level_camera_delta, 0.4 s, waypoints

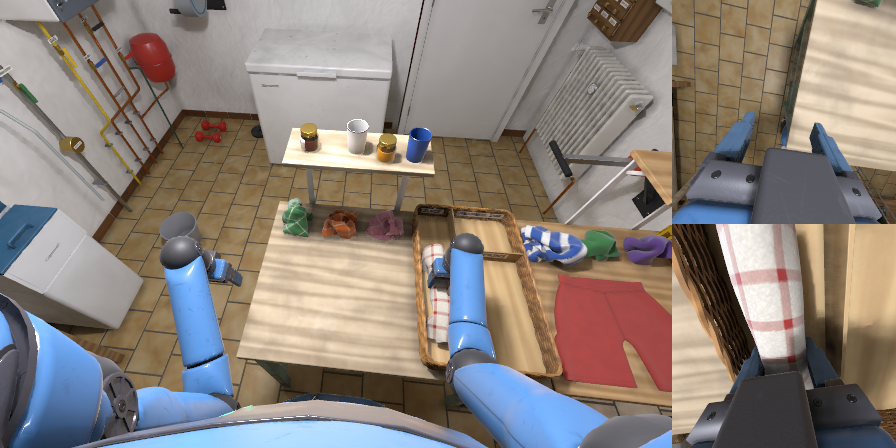R 333 864 388, 0 100 0, 100 0 -10, 57. L -313 744 348, 3 98 21, 99 0 -10, 80. Base. Head 6 54. Camera 918, 0 81 58, 100 0 0

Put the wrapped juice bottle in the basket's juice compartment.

R497502501500500500492 L500500500 B500500500
